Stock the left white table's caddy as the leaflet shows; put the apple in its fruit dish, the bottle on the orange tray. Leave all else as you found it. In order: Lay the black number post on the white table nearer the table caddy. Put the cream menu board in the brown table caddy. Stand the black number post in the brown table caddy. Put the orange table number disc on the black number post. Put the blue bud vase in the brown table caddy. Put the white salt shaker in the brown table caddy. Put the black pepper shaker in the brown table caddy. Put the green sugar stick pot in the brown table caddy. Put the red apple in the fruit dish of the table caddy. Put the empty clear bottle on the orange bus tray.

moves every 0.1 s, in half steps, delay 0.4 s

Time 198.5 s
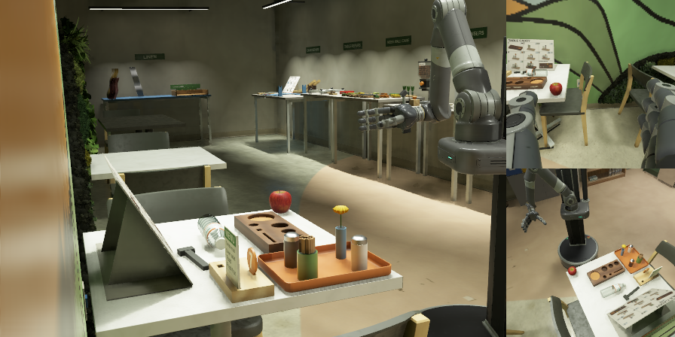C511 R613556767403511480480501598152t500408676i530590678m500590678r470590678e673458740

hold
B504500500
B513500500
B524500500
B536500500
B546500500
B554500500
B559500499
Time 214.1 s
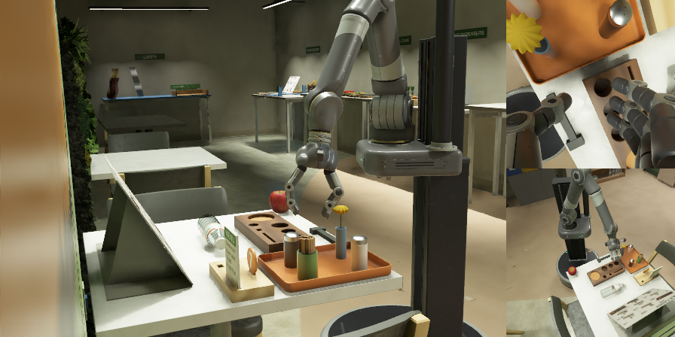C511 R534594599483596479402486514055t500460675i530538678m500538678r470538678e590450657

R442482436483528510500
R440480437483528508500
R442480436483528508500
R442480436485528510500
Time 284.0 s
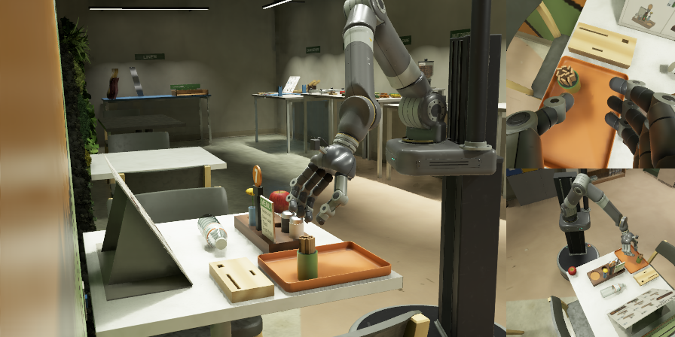C511 R534588562452581467444500583049t500463676i530535678m500536678r470535678e583463658

hold
hold
hold
R487518493t500492500i500507501m500507500r500507500
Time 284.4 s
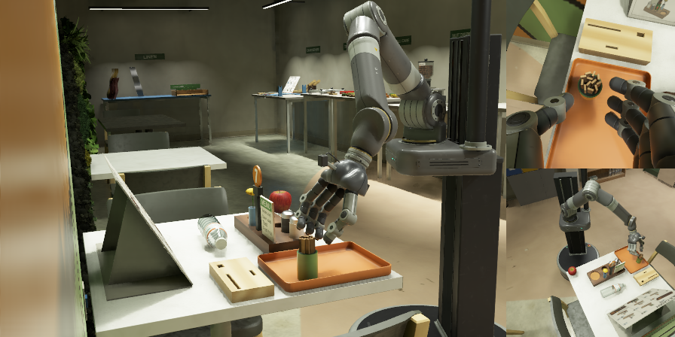C511 R537594550450582474453499588049t500463676i530535678m500536678r470535678e580473643

R474536487t500490500i500509501m500509500r500510500
R474540485i500508500
R478532488
R483524492
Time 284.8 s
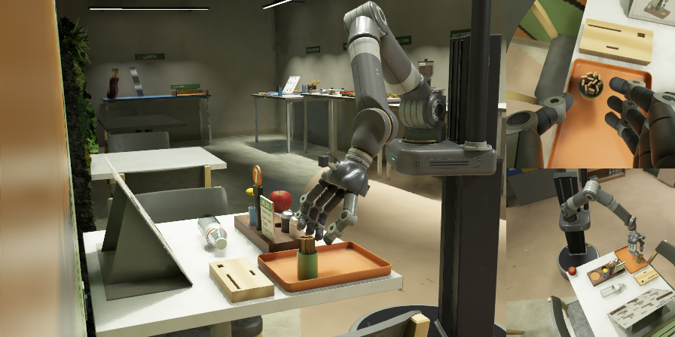C511 R536595550450582473453500588049t500463676i530535678m500536678r470535678e580473643

R487520493
R493510495
R498502500
hold
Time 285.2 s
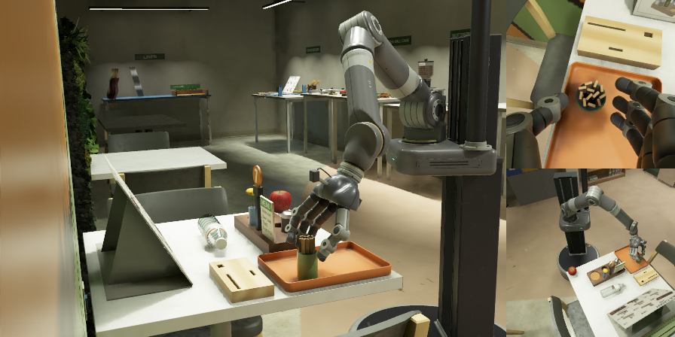C511 R531603547450582474453499588067t500454676i530544678m500544678r470544678e576480639

hold
Rt500504500i500496500m500495500r500496500
Rt500512500i500488500m500488500r500488500
Rt500512500i500488500m500488500r500488500
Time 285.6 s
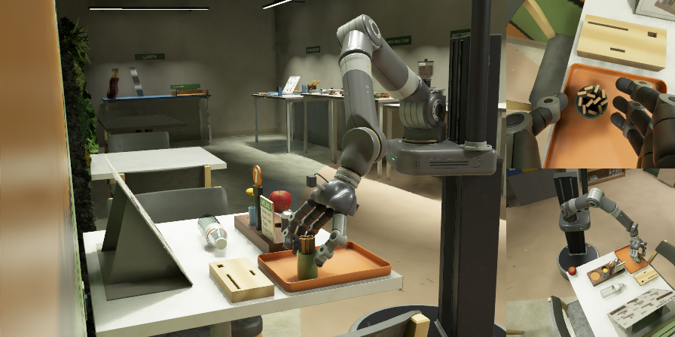C511 R529605546450582473453500588067t500454676i530544678m500544678r470544678e575482638

Rt500501500i500499500m500499500r500499500
Rt500505499i500498500m500497499r500498500
Rt500504500i500496500m500496500r500496500
Rt500505499i500497499m500496499r500497499
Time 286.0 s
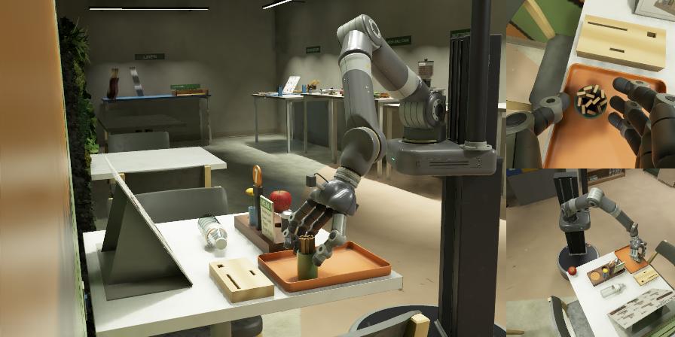C511 R529605546450582473453500588050t500462676i530535678m500535679r470535678e575482638

Rt500509498i500496499m500495499r500496499
Rt500513496i500494498m500493498r500495498
Ri500495499m500492498r500495499
R500498500t500512497i500495499m500489498r500495499
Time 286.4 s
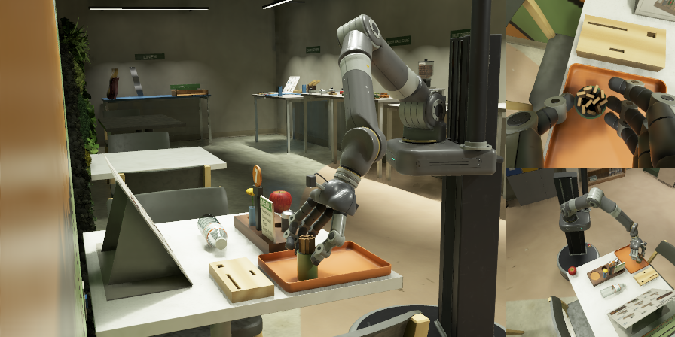C511 R529605546450582473453500588045t500465676i530533678m500533678r470533678e575482638

R500486500t500510498i500497500m500487498
R500470500m500486497r500497500
R502458500t500508498m500486497
R502456500t500506499m500488498r500500501
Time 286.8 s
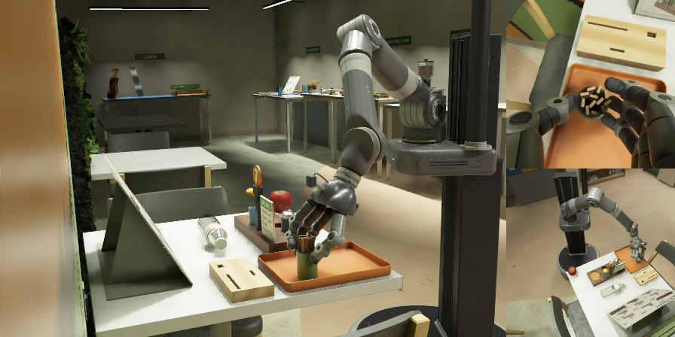C511 R529605546450582473453500588042t500469675i530528676m500535678r470528676e575482638

R500472500t500504499i500501501m500489498
R498490502t500502500i500502501m500491498r500502501
Rt500502500i500503501r500503501
Rt500501500m500492499
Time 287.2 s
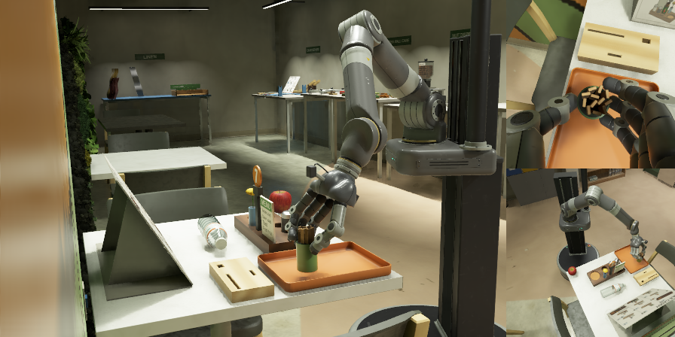C511 R529598546450582473453500588042t500470675i530525676m500535679r470526676e576479640

R500496504500502500500t500501500i500503501m500493499
R497484523500508500500t500501500m500494499r500502500
R495468543500514500500
R491454563500520500500i500501500m500495499
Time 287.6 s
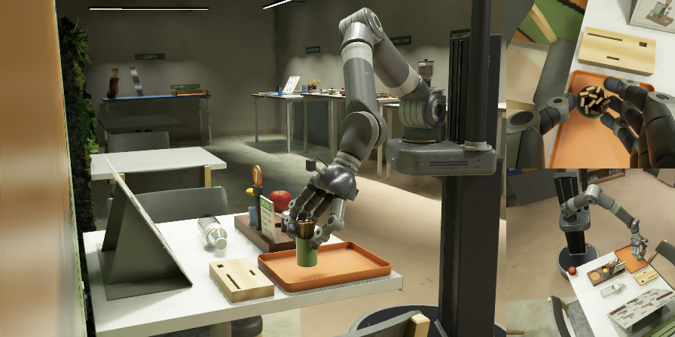C511 R529596546450582473453500588043t500468676i530527677m500534679r470528678e577478641

R491450574500526500500t500502499r500501500
R489446578500528500500
R487444580502528500500e528456545
R488444582502528500500t500505499i500499500m500494499r500499500
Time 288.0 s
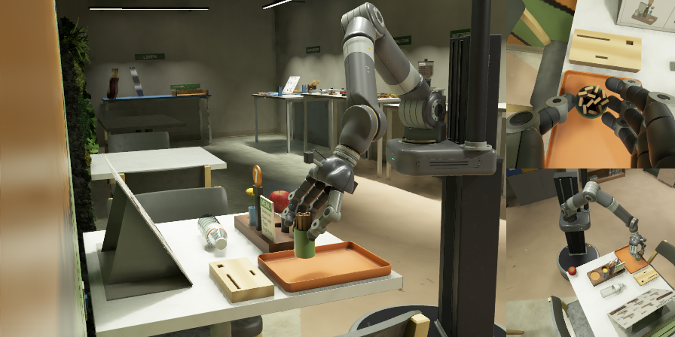C511 R528591553448582477460500592044t500466676i530529678m500533679r470530678e579474644

R488446582502528500500t500508498i500497499m500492498r500497499
R488452584502528500500
R486464588502528498500
R483480593502530498500t500506499m500493498
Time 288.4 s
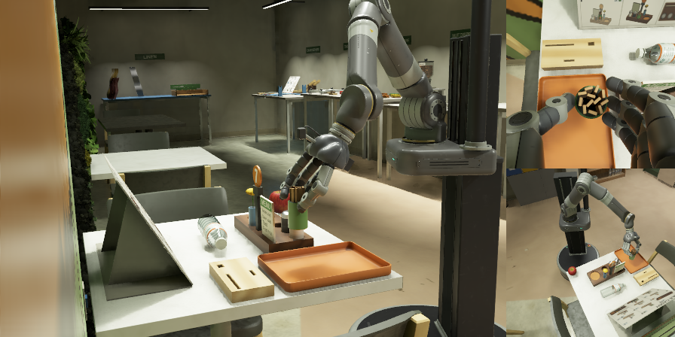C511 R526579571444582488479500598044t500466676i530530678m500533679r470530678e585463653

R483494595500530500500t500505499i500501500r500500501
R485502596502528500500t500504499
R485506596502528500500t500503499r500501500
R485512594502528500500m500494499r500501500
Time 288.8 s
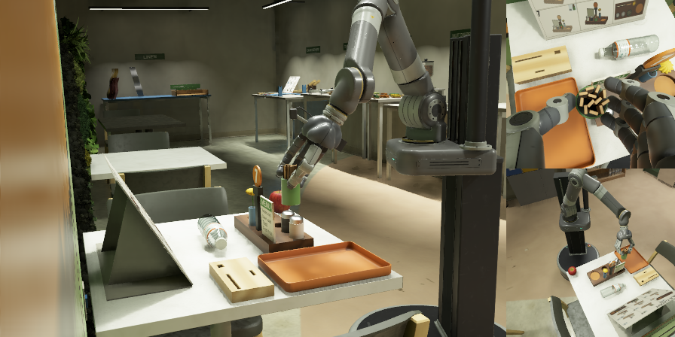C511 R522570593443582502504500600043t500467676i530527677m500533679r470528677e595454664

R487520590502530500500t500503500
R490544572500530500500t500504499m500492498
R492566549500530500500t500505499r500499500
R495576523502528500500
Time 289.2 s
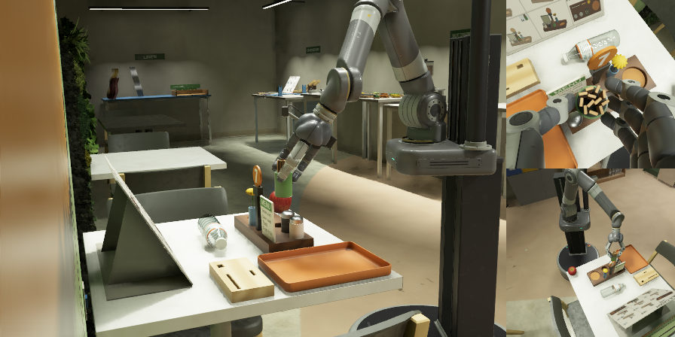C511 R519571612444582512522501597043t500467676i530528677m500533679r470528678e598451668

R498572504502522500500
R502556500502516500500m500493499r500501500
R500538500500512502500t500504499m500494499r500501500
R500520500
